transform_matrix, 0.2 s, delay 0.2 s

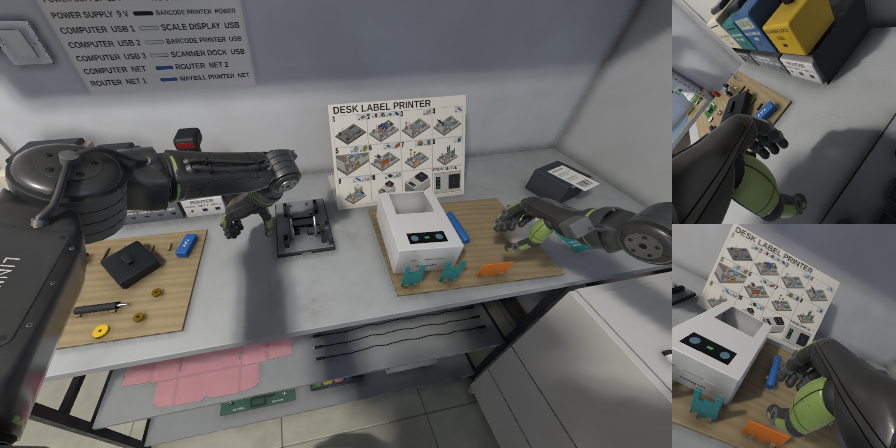R 501 -352 967, 23 25 -94, 96 9 25, 30, tips 15 24 124, 21 69 126, 4 69 125, -12 70 122, -28 72 109. L 593 205 894, 0 1 -100, -21 -98 -1, 60, tips 15 -9 124, 21 -84 125, 4 -84 125, -12 -85 122, -28 -87 109. Base. Head 0 44. Camera 108 -3 1378, 72 0 -69, 0 -100 0
right matrix: -0.144 0.964 0.225 0.501 0.965 0.087 0.247 -0.352 0.218 0.253 -0.943 0.967; gripper: 0.030; thumb: 0.015 0.024 0.124; index: 0.021 0.069 0.126; middle: 0.004 0.069 0.125; ring: -0.012 0.070 0.122; little: -0.028 0.072 0.109
left matrix: 0.978 -0.207 0.001 0.593 -0.207 -0.978 0.006 0.205 -0.001 -0.006 -1.000 0.894; gripper: 0.060; thumb: 0.015 -0.009 0.124; index: 0.021 -0.084 0.125; middle: 0.004 -0.084 0.125; ring: -0.012 -0.085 0.122; little: -0.028 -0.087 0.109
base: 0.000 0.000 0.000
head: 0.001 0.760

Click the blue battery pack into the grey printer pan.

right matrix: -0.144 0.964 0.226 0.499 0.966 0.086 0.245 -0.351 0.217 0.253 -0.943 0.968; thumb: 0.015 0.024 0.125
left matrix: 0.978 -0.207 0.000 0.593 -0.207 -0.978 0.003 0.205 -0.001 -0.003 -1.000 0.894; index: 0.021 -0.085 0.126; middle: 0.004 -0.085 0.125
base: 0.037 0.078 0.151
head: 0.003 0.759
